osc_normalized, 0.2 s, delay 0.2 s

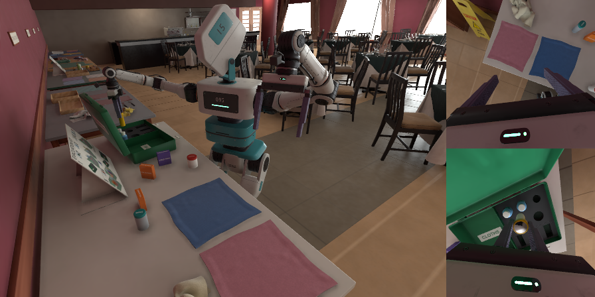R 244 -675 991, 0 1 -100, -80 -60 0, 39. L 486 401 1188, 31 0 -95, 0 -100 0, 128. Base. Camera 1168 597 1500, -76 -44 -48, -48 87 -3

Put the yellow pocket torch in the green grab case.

[-0.019, -0.175, -0.123, -0.001, 0.007, -0.050, 0.47, 0.000, 0.000, 0.000, 0.000, 0.000, 0.000, -1.00, 0.000, 0.000, 0.000]
